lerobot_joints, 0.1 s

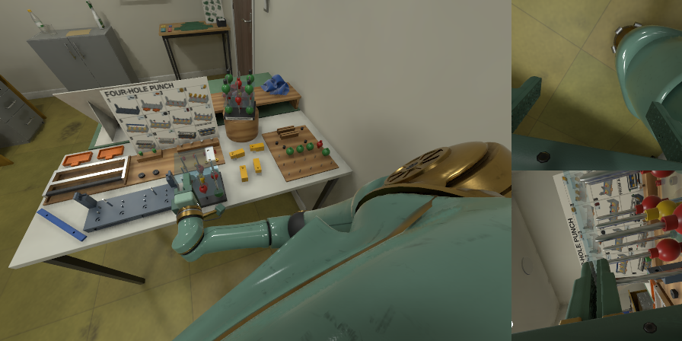R joints 23 6 -60 89 -42 -96 26, 511 -81 960, 93 -36 0, 0 0 -100, 3. L joints -47 53 -14 126 39 -71 62, 97 336 749, 0 0 -100, 0 -100 0, 110. Torso joints 387. Base. Head -38 51. Camera 109 -47 1418, 49 -39 -78, -62 -79 0
{"right_j1.pos": 22.7, "right_j2.pos": 5.9, "right_j3.pos": -59.6, "right_j4.pos": 88.9, "right_j5.pos": -42.0, "right_j6.pos": -96.1, "right_j7.pos": 26.1, "right_grip.pos": 3, "left_j1.pos": -47.0, "left_j2.pos": 53.0, "left_j3.pos": -13.8, "left_j4.pos": 125.7, "left_j5.pos": 39.2, "left_j6.pos": -70.6, "left_j7.pos": 61.8, "left_grip.pos": 100, "t1.pos": 386.6, "forward.pos": 0.0, "left.pos": 0.0, "turn_left.pos": 0.0, "pan.pos": -38.2, "tilt.pos": 51.1}

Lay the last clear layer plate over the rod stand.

{"right_j1.pos": 22.7, "right_j2.pos": 5.8, "right_j3.pos": -59.8, "right_j4.pos": 87.8, "right_j5.pos": -42.5, "right_j6.pos": -95.8, "right_j7.pos": 27.1, "right_grip.pos": 0, "left_j1.pos": -47.1, "left_j2.pos": 53.0, "left_j3.pos": -13.8, "left_j4.pos": 125.7, "left_j5.pos": 39.2, "left_j6.pos": -70.6, "left_j7.pos": 61.7, "left_grip.pos": 100, "t1.pos": 386.7, "forward.pos": 0.0, "left.pos": 0.1, "turn_left.pos": 0.0, "pan.pos": -38.1, "tilt.pos": 51.1}
